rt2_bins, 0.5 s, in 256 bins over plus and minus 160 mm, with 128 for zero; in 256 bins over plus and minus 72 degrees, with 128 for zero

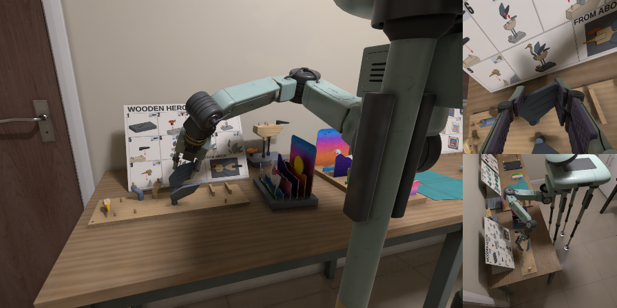R 563 398 94, 58 21 -78, -12 -93 -34, 45. Base. Camera -156 398 364, 93 -19 -31, -20 -98 1

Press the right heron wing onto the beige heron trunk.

0 158 83 174 128 128 128 179 128 128 128
